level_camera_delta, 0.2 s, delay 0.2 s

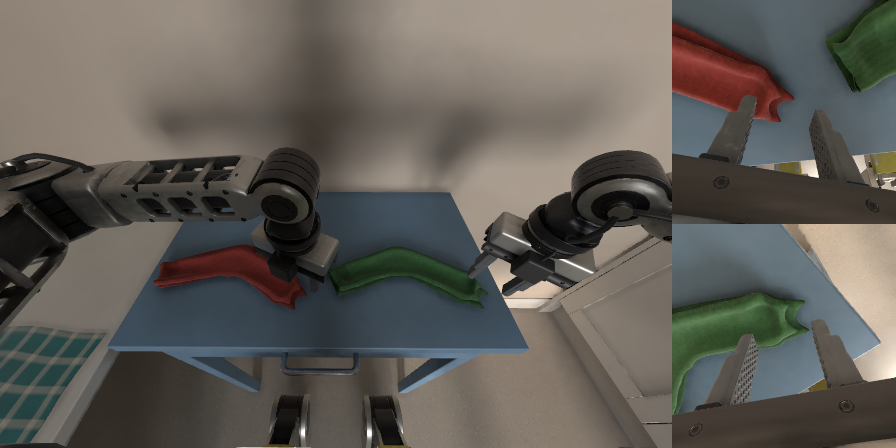R 268 356 193, -8 100 5, 84 9 -53, 47. L -62 357 196, -6 100 4, 91 7 -41, 47. Base. Head 0 48. Camera 555, 0 74 67, 100 0 0

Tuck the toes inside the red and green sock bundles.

R499506500501500501500 L484506494500522504500 B500500500 E501500
